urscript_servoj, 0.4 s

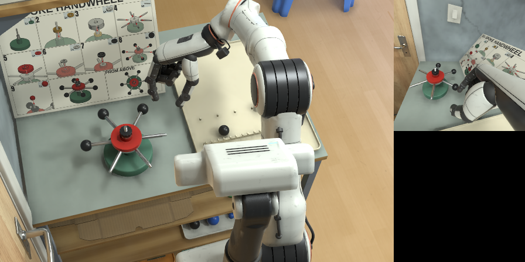R joints 10 26 98 24 86 -109, 572 91 1017, -34 26 -91, 52 85 5, 24, tips 22 35 177, 21 99 178, 9 61 105, -14 57 93, -30 56 85. Torso joints 540. Base. Camera -352 344 2333, 51 -19 -84, -30 -95 3
servoj([0.1820, 0.4487, 1.7058, 0.4218, 1.4942, -1.8985])
rq_move(210)
set_thumb([0.022, 0.035, 0.177])
set_index([0.021, 0.099, 0.178])
set_middle([0.009, 0.061, 0.105])
set_ring([-0.014, 0.057, 0.093])
set_little([-0.030, 0.056, 0.085])
set_torso([0.540])
set_base([0.000, 0.000, 0.0000])

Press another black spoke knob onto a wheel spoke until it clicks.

servoj([0.3083, 0.2846, 1.9199, 0.3101, 1.4255, -2.4329])
rq_move(211)
set_index([0.021, 0.098, 0.178])
set_middle([0.009, 0.062, 0.105])
set_base([0.000, 0.000, 0.0007])
